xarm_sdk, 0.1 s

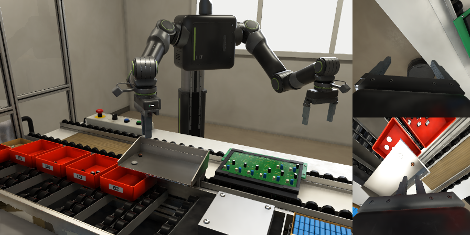R 627 -445 186, 0 0 -100, -99 -10 0, 20. L 642 234 162, 0 0 -100, 0 -100 0, 110. Camera 1460 -620 526, -90 30 -32, 31 95 0
right.set_servo_cartesian([627.2, -444.9, 186.5, 179.9, 0.0, -84.1])
right.set_gripper_position(154)
left.set_servo_cartesian([641.6, 233.7, 161.6, -179.8, 0.0, 0.0])
left.set_gripper_position(850)

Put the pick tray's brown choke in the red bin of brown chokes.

right.set_servo_cartesian([626.7, -445.7, 184.1, 180.0, -0.3, -84.0])
left.set_servo_cartesian([641.8, 233.8, 161.7, -179.8, 0.0, 0.0])
